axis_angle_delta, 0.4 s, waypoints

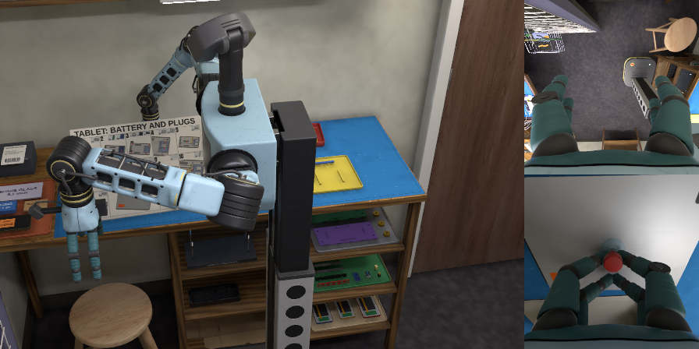R 270 -604 900, -1 1 -100, -100 -1 0, 5, tips 19 -9 130, 19 12 130, -19 7 127, -19 -3 127. L 388 408 1341, 0 0 -100, 0 -100 0, 112, tips 19 66 131, 19 -66 131, -19 -66 131, -19 66 131. Base. Camera 207 1409 2227, -13 -80 -59, -99 16 1

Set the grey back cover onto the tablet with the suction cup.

right position: 1.9 0.1 -0.4; rotation: -0.66 -0.75 -0.05 0.3; gripper: 0.0; thumb: 0.0 2.1 -1.2; index: 0.0 -3.6 -2.5; middle: 0.0 -2.6 -1.8; ring: 0.0 2.6 -1.9
left position: 0.0 0.0 0.0; rotation: 0.03 -1.00 0.03 0.1
base: 0.0 0.0 0.0
